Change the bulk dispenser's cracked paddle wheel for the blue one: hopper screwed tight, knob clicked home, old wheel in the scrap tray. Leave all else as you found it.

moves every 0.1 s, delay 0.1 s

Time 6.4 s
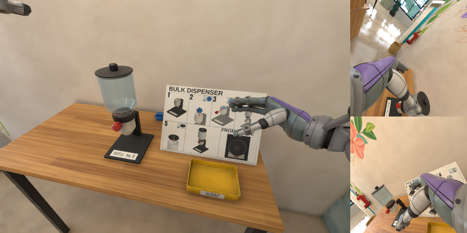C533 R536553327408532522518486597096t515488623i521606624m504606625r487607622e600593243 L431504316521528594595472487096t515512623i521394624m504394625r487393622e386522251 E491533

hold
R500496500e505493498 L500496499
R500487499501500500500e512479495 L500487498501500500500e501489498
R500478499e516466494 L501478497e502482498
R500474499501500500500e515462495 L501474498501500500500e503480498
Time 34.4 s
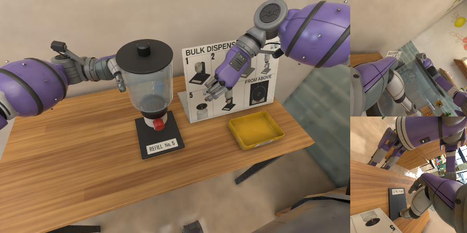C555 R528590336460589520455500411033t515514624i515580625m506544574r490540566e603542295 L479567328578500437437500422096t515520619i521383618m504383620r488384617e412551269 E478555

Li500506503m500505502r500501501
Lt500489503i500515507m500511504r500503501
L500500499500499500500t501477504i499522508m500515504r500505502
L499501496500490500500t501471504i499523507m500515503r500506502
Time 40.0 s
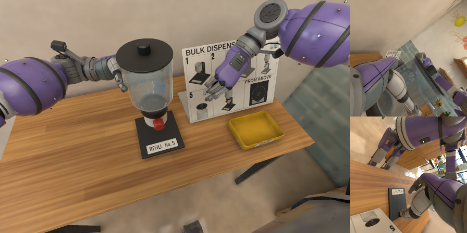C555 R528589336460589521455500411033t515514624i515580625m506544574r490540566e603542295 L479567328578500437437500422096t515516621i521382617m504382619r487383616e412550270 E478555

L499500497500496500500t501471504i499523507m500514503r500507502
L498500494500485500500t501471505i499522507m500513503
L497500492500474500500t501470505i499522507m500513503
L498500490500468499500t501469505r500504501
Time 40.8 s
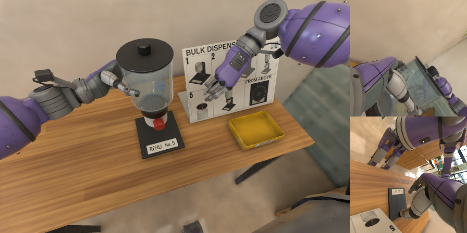C555 R528589336460589520455500411033t515514624i515580625m506544574r490540566e604542295 L479567327600500498498501400096t515516620i521387620m504386621r487387617e391561239 E478555

L507500489499467501500
L508500490499466501500e538564467
L509500492500466500500e553563475
L509500494501466499500t499468504i499520506r500504502e565558483
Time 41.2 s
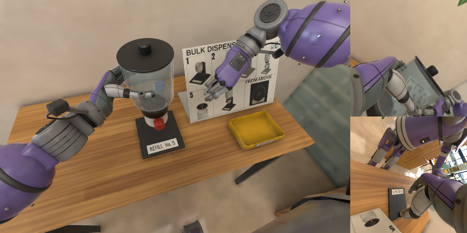C555 R528589336460589520455500411033t515514624i515580625m506544574r490540566e604542295 L480567325588501547547501412096t516515621i522386619m504385621r488386617e405586224 E478555

L510499495501465499500t500470505i499523507m500513503e577552489
L510499497500465499500e584541494
L511500498500465499500e589530497
L511500500500465499500t501468504i500521505r500504501e587518502
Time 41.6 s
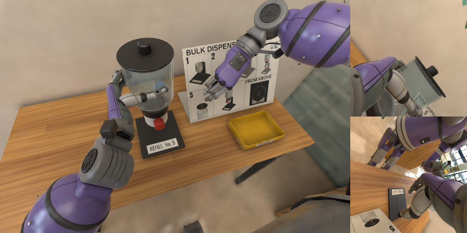C555 R528589336460589521455500411033t515514624i515580625m506544574r490540566e604542296 L481567324553500585585501447096t516516621i521387620m504387621r488387618e439604221 E478555

L511500502500465499500e579506511
L511500503499465500500e561496527
L510500504499465499500e544487541
L508501503500465499500e535481549
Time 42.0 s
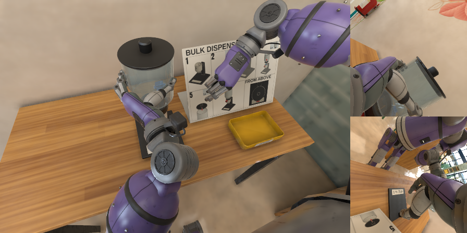C555 R528590336460589520455500411033t515514624i515580625m506544574r490540566e603542296 L483566324505500600600501495096t517516621i522387620m505387621r488387617e464603231 E478555

L507500502500467499500t500470504i498522506m499513502e530476549
L504497501500480499500e516482533
L501495501e503490517
Le499497506
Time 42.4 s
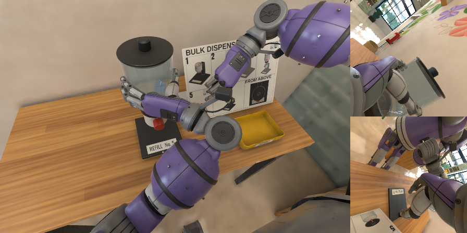C555 R528590336460589521455500411033t515514624i515580625m506544574r490540566e603542295 L484565325468500595595501532096t516515621i521387620m504387621r487387617e472596245 E478555

hold
hold
hold
L499488500e496495509
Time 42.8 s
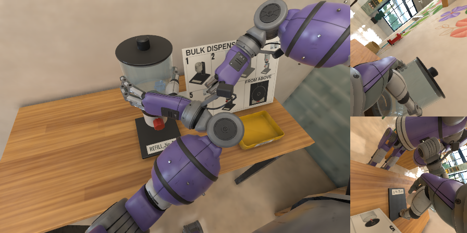C555 R528589336460589521455500411033t515514624i515580625m506544574r490540566e603542295 L484565325468500595595500532096t516515621i521387620m504387621r487387617e472596245 E478555

L496479500500501500500e491493515
L483481503500508500500e478502504
L468490507501515500500e460511491
L457496509502519500500e444512485
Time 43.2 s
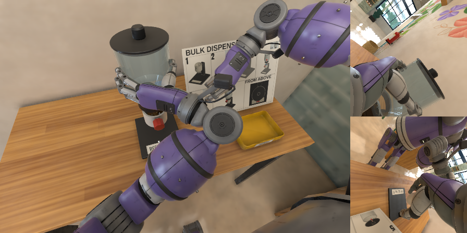C555 R528590336460589520455500411033t515514624i515580625m506544574r490540566e603542295 L479559326476500597597500524096t516515621i521388621m504387621r487387618e461597247 E478555

L452498510502522500500e432508480
L452499511501523500500e427501476
L452499511502523500500e424492473
L456505510502522500500e426484468
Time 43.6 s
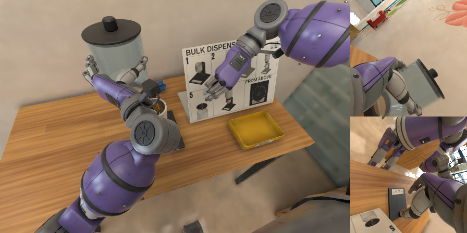C555 R528589336460589521455500411033t515514624i515580625m506544574r490540566e604542295 L460558331509498600600500491096t516514621i521388621m504387621r487387618e431597237 E478555

L458511509501523500500e435482461
L463519508501523500500e453485457
L468528508501523500500t499472503m501512502r501504502e469489459
L474535507500522500500e484494465
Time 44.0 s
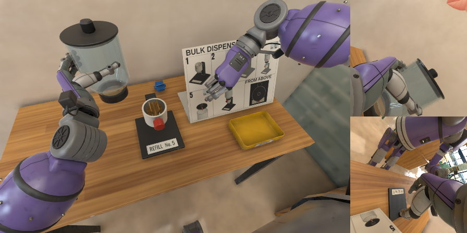C555 R528589336460589520455500411033t515514624i515580625m506544574r490540566e604542295 L445564335543496590590500457096t516514621i521388621m504387621r488387618e409590220 E478555

L478541506500522500500e494498474
L479546506500522500500r500506502e497499486
L480547506500522499500
L480546506501522499500
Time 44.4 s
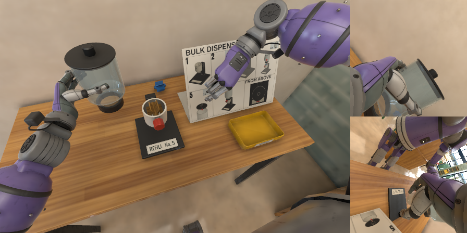C555 R528590336460589520455500411033t515514624i515580625m506544574r490540566e603542295 L437581337571496571571501429096t515514621i521388621m504387621r488387618e406589214 E478555

L480546507500522500500
L482545507500520500500
L485541506500517500500
L491535503499511500500
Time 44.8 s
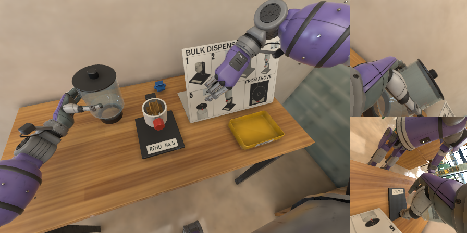C555 R528589336460589521455500411033t515514624i515580625m506544574r490540566e604542295 L430600339589495545545502411096t515514622i521388621m504387621r488388618e405585227 E478555

L497527501499505500500
L500519499
L500511499
L501506500
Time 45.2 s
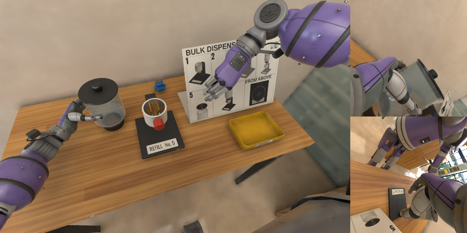C555 R528589336460589521455500411033t515514624i515580625m506544574r490540566e603542295 L428610339592494538538501407096t516514622i521388621m504387621r488388618e409586233 E478555

hold
hold
Lt498478504i499516505m500509502r499504502
Lt499493502i499505502m500503501r500501501
Lt500501500i500499500m500499500r500499500
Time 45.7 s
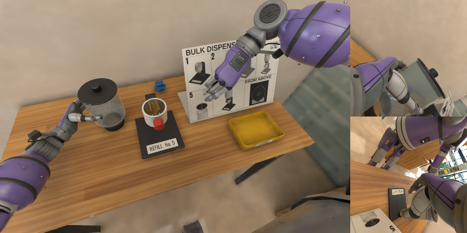C555 R528590336460589520455500411033t515514624i515580625m506544574r490540566e604542296 L428611339592494538538502408096t518515622i522388621m505387621r488388619e409586233 E478555

Lt500501499i500499499m500499499r500499499
L502503500t499501499i500498498m500498498r500498498
Lt499501499i500498498m500497498r500497498
Lt498504498i499494496m499494496r500494496
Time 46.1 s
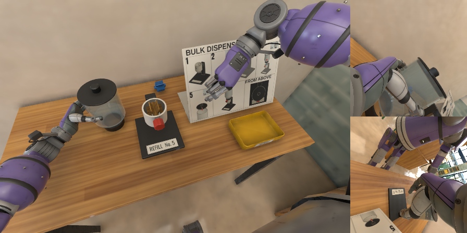C555 R528589336460589520455500411033t515514624i515580625m506544574r490540566e604542295 L429612339592495538538501407096t518518620i522385619m505385620r489385617e409586233 E478555

Lt501513491i499489491m499489492r500492494
Lt498516488i499486489m499489491r499489491
Lt497513490m499490492r499491493
Lt497506493i500495496r499492493
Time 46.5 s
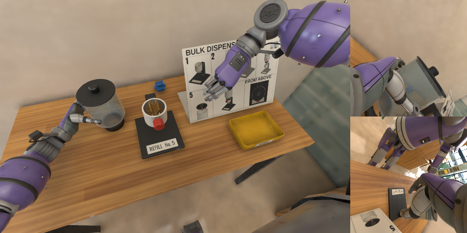C555 R528589336460589521455500411033t515514624i515580625m506544574r490540566e604542295 L429612339592495538538501407096t517534609i521371608m504373610r488374608e409586233 E478555

Lt498503497r500495496
L496499499m500499499
L482497492500500501500
L467494485499500502500
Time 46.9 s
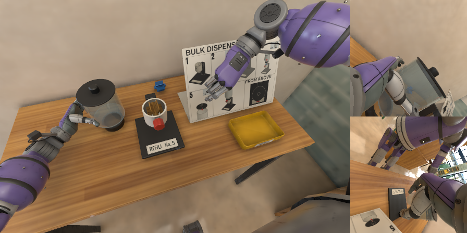C555 R528589336460589520455500411033t515514624i515580625m506544574r490540566e603542295 L425611338592496538538501407096t515536607i521370607m504370608r488369604e407586232 E478555

L460491481499500503500
L462489480500501504500
L473486478502503507500
L485481475505505511500
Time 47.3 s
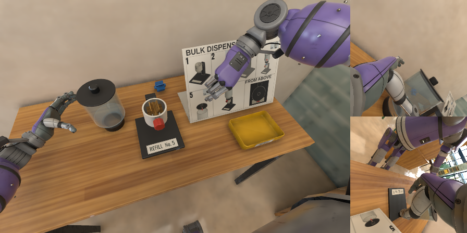C555 R528589336460589520455500411033t515514624i515580625m506544574r490540566e604542295 L410607329593502536536504407096t515537607i521370607m504370608r488369604e399580226 E478555

L501476470510508516500
L511471467513510521500e484486466
L519470467514511523500
L523472469515512523500
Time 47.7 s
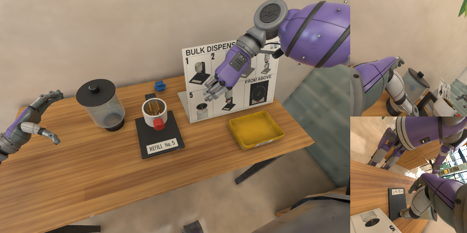C555 R528590336460589521455500411033t515514624i515580625m506544574r490540566e603542296 L414596315593525526519529406096t515537607i521370607m504370608r488369604e391573212 E478555

L526476474515512523500
L529478477515512523500
L533481480515512523500
L535484484514511523500
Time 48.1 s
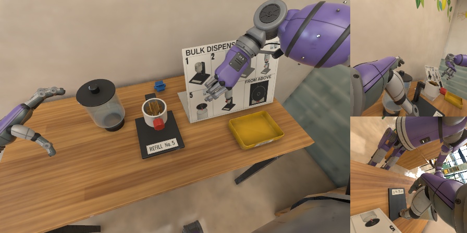C555 R528590336460589520455500411033t515514624i515580625m506544574r490540566e603542296 L426587304583552519488550414096t515537607i521370607m504370608r488369604e387565203 E478555

L538487488515511523500
L539491491515511522500
L542494494515511523500
L545496496515511523500t500497502i500503502m500503502r500503503
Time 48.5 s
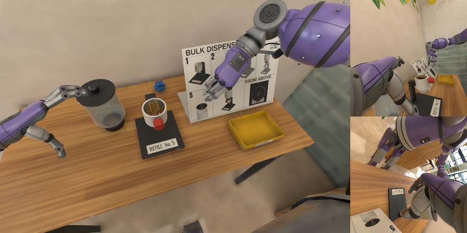C555 R528590336460589520455500411033t515514624i515580625m506544574r490540566e603542296 L443584300564574521456558431096t515537607i521370607m504370608r488369604e384559203 E478555

L547499500515510523500t500498501i500502501m500501500r500504504
L549502503515510523500t500492505i500505503m500503501r500506505
L553506506515511523500t500497504i500503504m500504504e506509539
L554509509515511523500t500492507i500508508m500509509r500508506e514518547
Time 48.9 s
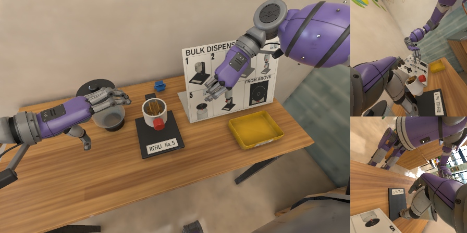C555 R528590336460589521455500411033t515514624i515580625m506544574r490540566e603542296 L460585301543586529430552450096t515532609i521374609m504372609r488374609e383559211 E478555

L557510511516510524500t500492506i500510508m500510509r500512508
L553509511515509522500t500491506i500514510m500512509r500512508
L533505508510505514500i500513508m500513508r500511507
L511502503t500496503i500507504m500506504r500504503
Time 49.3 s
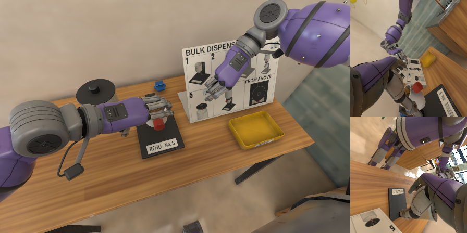C555 R528590336460589520455500411033t515514624i515580625m506544574r490540566e603542295 L483589306518588544410533472096t515522618i521387621m504386622r488388618e394569235 E478555

Lt500496502i500506502m500506503r500504503
Lt500495503i500502501
Lt500495502i500504502
Lt500489502i500509503m500506501
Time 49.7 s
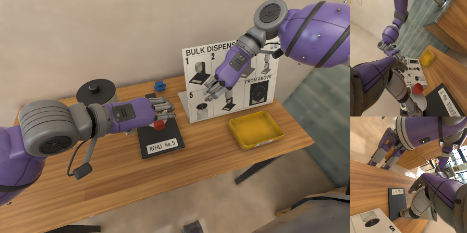C555 R528590336460589521455500411033t515514624i515580625m506544574r490540566e604542295 L483589306518588545410533472096t515516621i521393624m504392624r488391621e394569236 E478555

Lt501500500i500501500m500501500
Lt500503499i499497499m500506500r500502500
Lt500503500i497495498m500528496r499521501
Lt500498501i495499499m501552477r500553487
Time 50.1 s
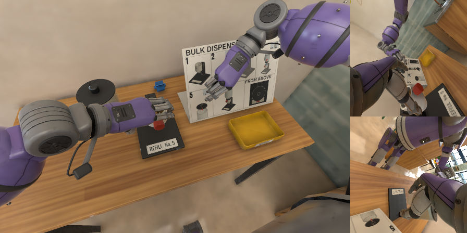C555 R528590336460589521455500411033t515514624i515580625m506544574r490540566e603542295 L483589306518588545410533472096t515515621i520393624m504403624r488397622e394569235 E478555

Lt500496502i495501500m502554455r502564457
Lm502532459r503543447
Lt500499500m501511476r502516462
Lr501500484
